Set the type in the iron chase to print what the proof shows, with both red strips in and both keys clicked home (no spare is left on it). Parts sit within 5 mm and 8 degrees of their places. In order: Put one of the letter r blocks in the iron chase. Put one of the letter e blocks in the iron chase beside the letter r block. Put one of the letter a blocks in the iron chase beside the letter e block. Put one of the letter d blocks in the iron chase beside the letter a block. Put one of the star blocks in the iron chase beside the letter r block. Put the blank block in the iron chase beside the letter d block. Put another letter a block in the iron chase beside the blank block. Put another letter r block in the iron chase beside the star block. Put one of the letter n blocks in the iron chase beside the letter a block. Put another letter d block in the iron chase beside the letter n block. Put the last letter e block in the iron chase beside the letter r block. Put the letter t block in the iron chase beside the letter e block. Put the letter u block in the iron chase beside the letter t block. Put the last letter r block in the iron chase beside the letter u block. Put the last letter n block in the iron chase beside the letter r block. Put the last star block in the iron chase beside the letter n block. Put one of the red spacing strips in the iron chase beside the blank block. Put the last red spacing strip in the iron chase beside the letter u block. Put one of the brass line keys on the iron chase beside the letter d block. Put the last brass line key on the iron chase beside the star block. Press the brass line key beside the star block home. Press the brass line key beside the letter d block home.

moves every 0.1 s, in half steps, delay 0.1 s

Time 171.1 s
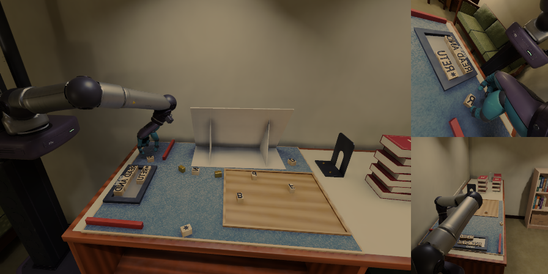C526 R434617459500600500409500457027t515518624i516576625m506543574r490540566l479539559e405537410

hold
hold
R496500498
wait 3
R501516497500510500500e502520496
R505532497500520500500
R505542497500520500500
R503540498
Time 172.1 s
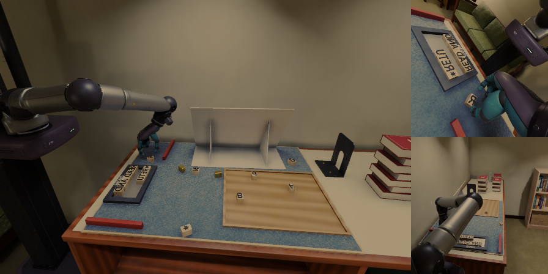C526 R434620459500600500408500462027t515518624i516576625m506543574r490540566l479539559e406540409

R499526498
R497514499
hold
hold
hold
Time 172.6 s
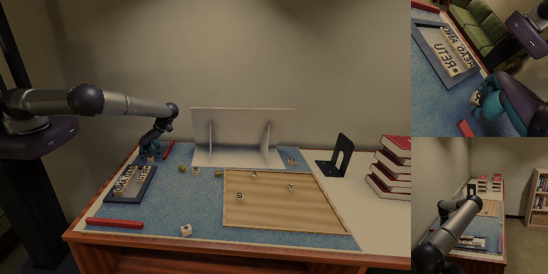C526 R434625459500600500406500467027t515518624i516576625m506543574r490540566l479539559e406543409

Rt500505501i500495500
hold
R499500498t500504500i500495500
Rt500505500i500495500
Rt500505500i500495500
Ri500495500
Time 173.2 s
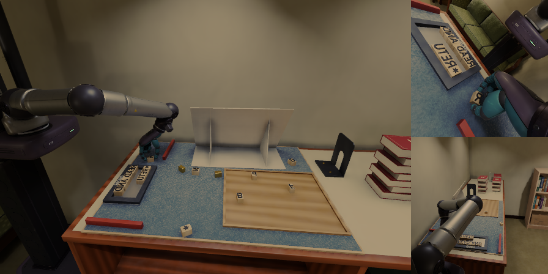C526 R434625459500600500406500467019t515523624i516570626m506543574r490540566l479539559e406543409

R497498499t500505500i500495500
R497494499t500503499i500496499
R497470499t500508498i500492498m500500498r500500498l500501498
R498444497t501513496i501487496m500500497r500500497l501500497
R497428485500504500500m500500497l501501497e485464481
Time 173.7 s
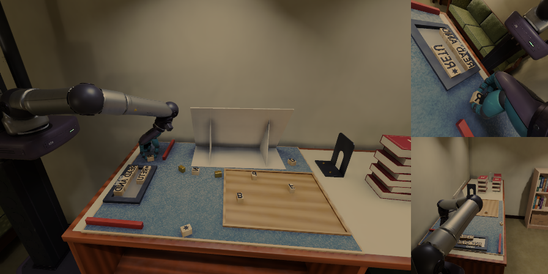C526 R434623459500600500406500467014t515526624i515567626m506543573r490540565l478539558e406542409

R497432466500508500500t501514496i502486496m500500497r500500497l501501498e478466467
R496452424500518500500t501514497m500500497r500500497l501500498e465474439
R497472385500528500500m500500497l500500498e450478416
R494488356500536500500m500500497r500500497l500500498e439486403
R494496344500540500500e433488405
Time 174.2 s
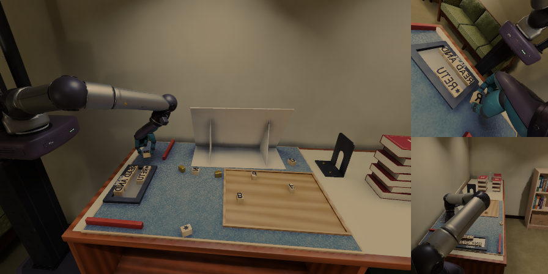C526 R434612445500600500402500478013t515527624i515566625m506544569r491540561l479540555e400535400

R494500341500540500500m500500497r500501497l500501498e433496412
R494504349500538500500e435502423
R494520377500530500500m500500497l500501498
R495534415500520500500m500501498r499501498
R497530454
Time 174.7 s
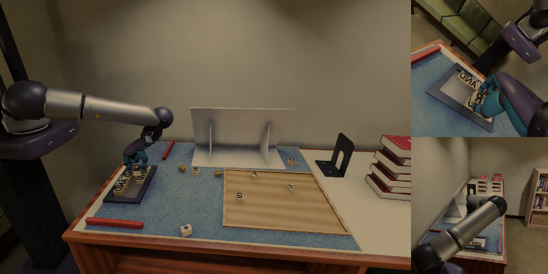C526 R433614414500600500400500505013t515527624i515566625m506544564r491541557l479541552e386534381

R498516482498504501500
hold
Rm500501499r500502499
R498500501499500498500
hold
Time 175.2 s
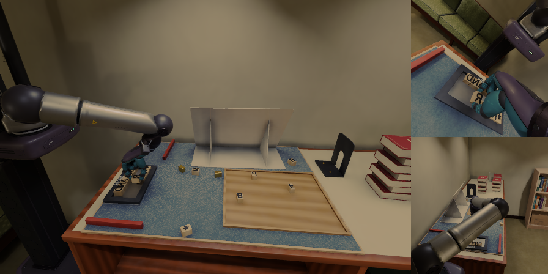C526 R433617410499600500400499508014t515527624i515566625m506545563r490543556l478541551e385536380

hold
hold
R498498501
hold
R498498504
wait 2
R498498501
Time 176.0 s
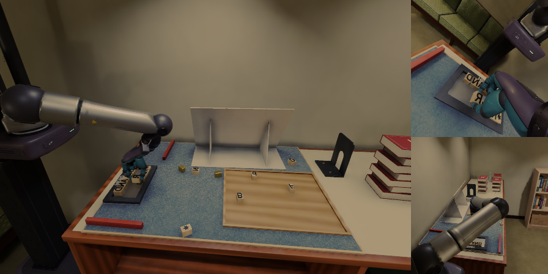C526 R433617410500600500400500508014t515527624i515566625m506545563r490543556l478541551e385536379

Rt500513496
hold
hold
R498508497503500501500
R498518497
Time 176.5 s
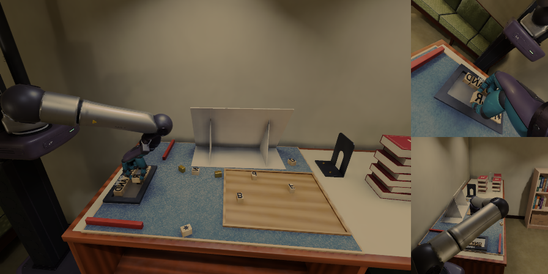C526 R433617410500600500400500508014t514527624i515566625m506545563r490543556l478541551e385536380

R498528497
R499528498
R501522504
R503512508
R503506508
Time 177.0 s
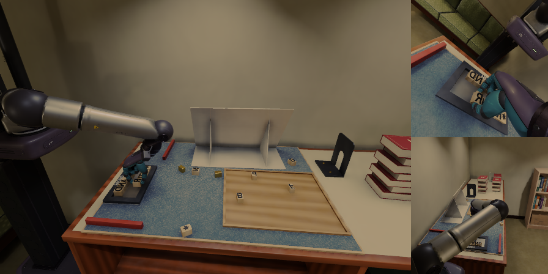C526 R433622410500600501400500508014t514527624i515566625m506545563r490543556l478541551e386539379

R502502506
R501500504
hold
hold
hold
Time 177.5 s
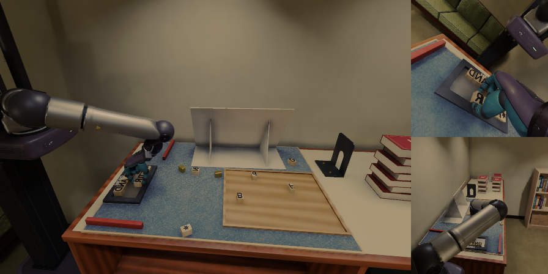C526 R434623411500600501400500508014t514527624i515566625m506545563r490543556l478541551e387540380

Rt500507499i501493499
R498496501t499500500i500499500
Rt500498500i500502500
R498494501t500496500i500504500
R497480499t500492500i500508500m500499503r500499502l500499502
R500464500500502500500t501493500i500508500m500499506r500496503l500499504
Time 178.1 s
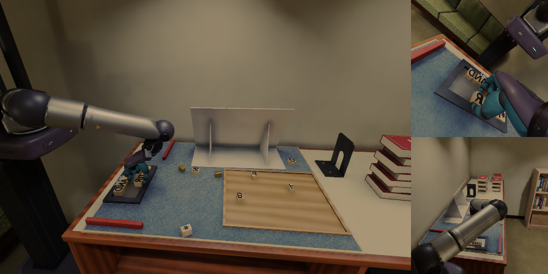C526 R434622411500600501400500508019t514523624i515570626m506545563r490543556l478541551e387539380

R507450503499514498500i500505500r500499505l500499503e493484497
R517448508497530499500t501499500i500501500m500500506r500499503l501499505
R531460515494558499500m500500505r500500506
R546476520493582500500m500499505r500499505l501499504
R557488525493600500500r500500504l500500502
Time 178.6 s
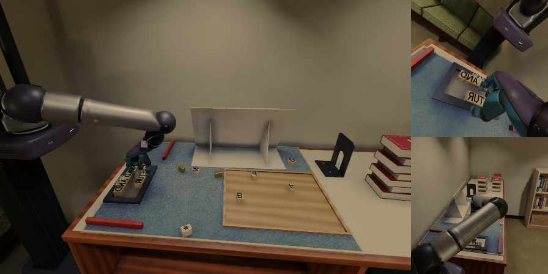C526 R438613413500600499405501530027t515518624i515576626m506544572r490540563l479539558e386536380

R562494526492606503500r500500502e506518501
R564498528493610504500l500500501
R565498529493612504500
R566498528493612504500
R565498527494612506500
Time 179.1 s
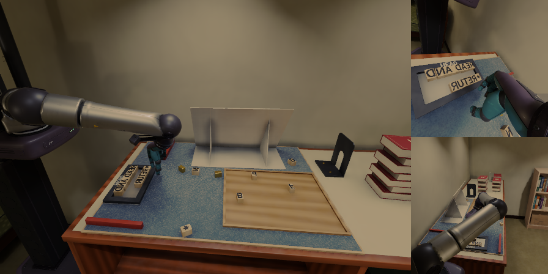C526 R451612418494600494456503590026t515518624i515576626m506543574r490540566l479539560e387538381

R566498524497614507500e485488488
R566498524497614507500e482482488
R566498524500614507500
R564498525500612507500
R564498525502612506500
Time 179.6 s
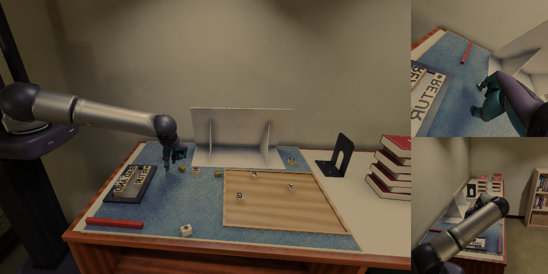C526 R466612424484599501537505593026t515518624i515576626m506543574r490540566l479539560e384535379

R562498526503612505500
R561498524503612505500
R561500524506612506500
R560502523505610504500
R555506522507606503500
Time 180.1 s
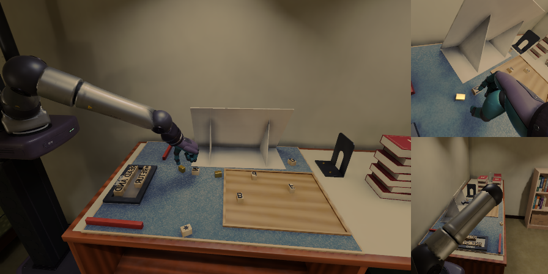C526 R480612430485597517593508535026t515518624i515576626m506543574r490540566l479539560e386520388

R544518516504586499500
R531530511503562498500
R518528505501534497500
hold
hold
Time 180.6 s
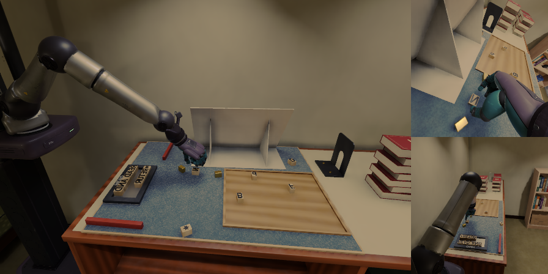C526 R488617433495597526598509485026t515518624i515576626m506543574r490540566l479539560e394510410

hold
hold
hold
R497516499500504500500
R496532501500508500500
R496542501500510500500
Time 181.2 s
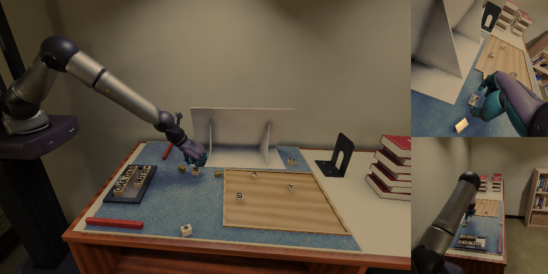C526 R488618433496597525598508483026t515518624i515576626m506543574r490540566l479539560e395510412

R496540501500510500500
R496528498
R496514498
hold
hold
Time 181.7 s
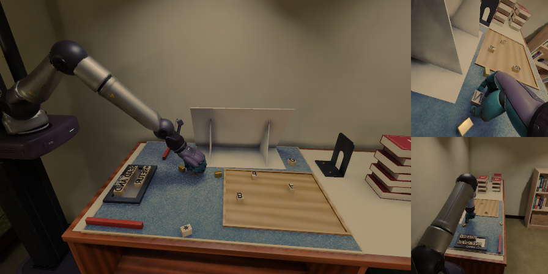C526 R488625433497597526597509478026t515518624i515576626m506543574r490540566l479539560e398512416

hold
hold
hold
R499498498
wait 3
Rt500505500i500494500
R497500499
Ri500493500
Rt500504500i500493500
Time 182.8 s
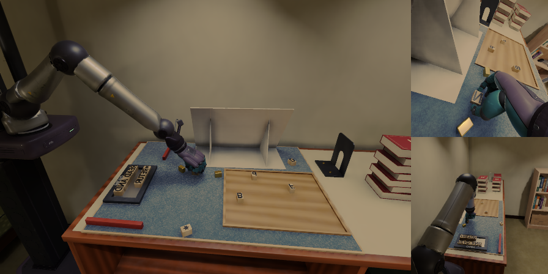C526 R488625433497597525597509478020t515522624i515571626m506543574r490540566l479539560e398512416

Rt500504500i500493500
Ri501493499
Rt500501500i501496499
R497494499t500507499i501492498m500500499r500500499l500500499
R497470499t501512497i501488496m500500497r500500497l501500497
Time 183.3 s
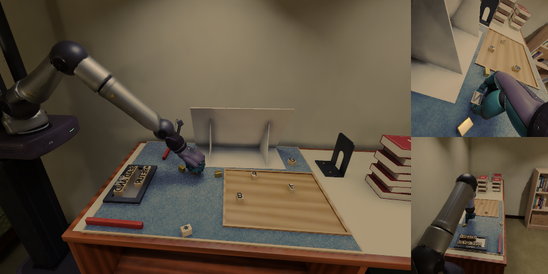C526 R488626433497597525597509478016t515523625i516566626m506543574r490540566l479539560e398513416

R496442498500502500500t501514496i501487496
R490428495500512500500t501515496i502486496m500500497r500500497
R476434489500526500500m500500497r500500497l501500497
R456456481500552500500t501513497m500500497
R438474471500574500500m500500497r500500497e477440651
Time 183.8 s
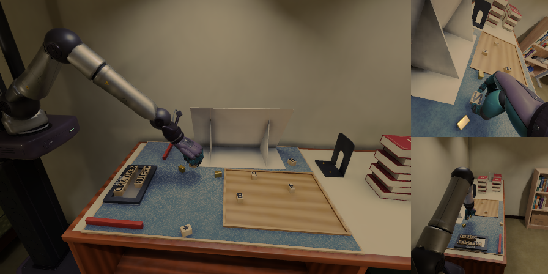C526 R486615432500597526595509469014t515525624i515565625m507543569r490540561l479539556e394504420

R427486464500590500500t501514497m500500497r500500497l500500498
R423490459500600500500
R422492458497606499500m500500497r500501498l500501498
R420492459497612499500
R420492462497614499500
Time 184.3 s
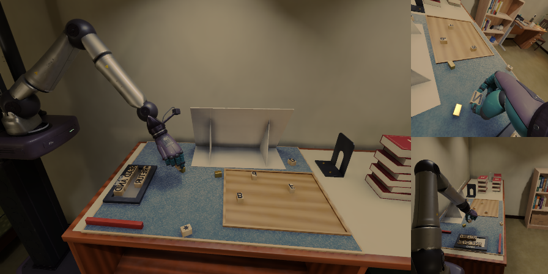C526 R471613424515597521553510416014t515525624i515565625m507544565r491540558l479540553e390497456

R420494462497616499500t501513497m500501498r499501499l500501499
R421496463497618499500
R425498465498618501500
R426500467498618501500t501514497r500501499l500501499e517554534
R429500468499616503500e530552509
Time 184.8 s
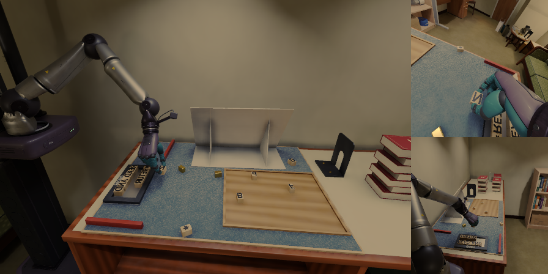C526 R455612416527596501470510405015t515525624i515565625m507545563r490541557l479541552e387508482

R430500469499616503500e537546490
R431500468499616503500
R434502469501616502500
R437504469501614502500
R445514474501602502500
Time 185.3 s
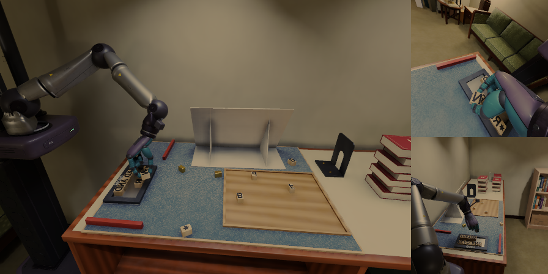C526 R440612408518596481408509462015t515525624i515565625m507545563r490542556l478542551e394517481

R456530481501578502500
R471536485501552502500
R483526492
hold
hold
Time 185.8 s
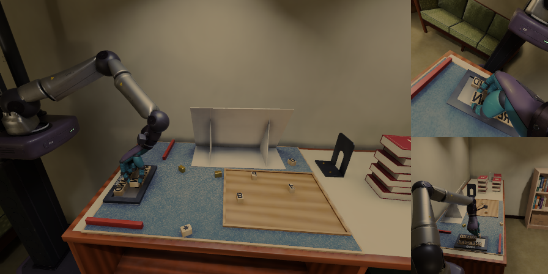C526 R433617405507597475401509507015t515525624i515565625m507545563r490542556l478542551e401523472

hold
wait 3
R499510498504502499500
R498520497507504500500
R498528497509504499500
R496528498509504499500
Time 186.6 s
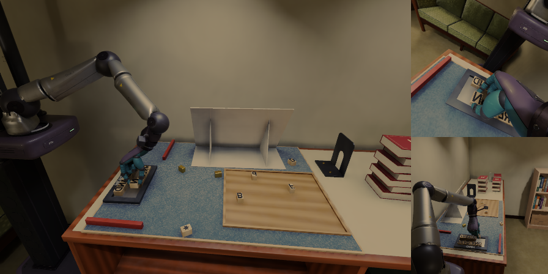C526 R432619405506597477401508508015t515525624i515565625m507545563r490542556l478542551e402524470

R498520501
R501512504
R504506507
R503502508
hold
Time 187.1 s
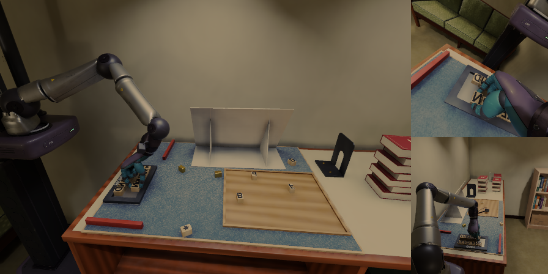C526 R433623406506598480401508510015t515525624i515565625m507545563r490542556l478542551e403525468

hold
hold
hold
R499498498t501507499i501493499
R499496498t500499500i500499500
Rt500498500i500502500
